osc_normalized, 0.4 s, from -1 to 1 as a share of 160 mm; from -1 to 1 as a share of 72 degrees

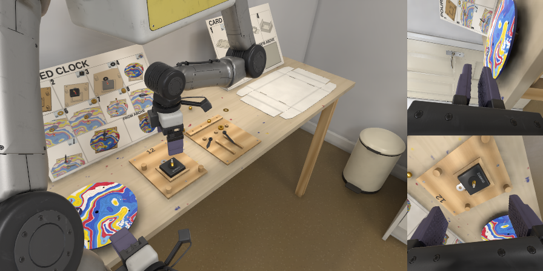R 4 2 134, 0 0 -100, -83 55 0, 94. L -77 268 71, 98 -22 0, 0 0 -100, 14. Base. Camera -399 448 624, 43 -65 -63, -83 -56 1

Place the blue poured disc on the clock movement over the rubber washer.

[0.000, -0.001, -0.121, 0.000, 0.000, 0.000, -1.00, 0.001, -0.001, -0.121, 0.000, 0.000, 0.000, 0.70, 0.000, 0.000, 0.000]
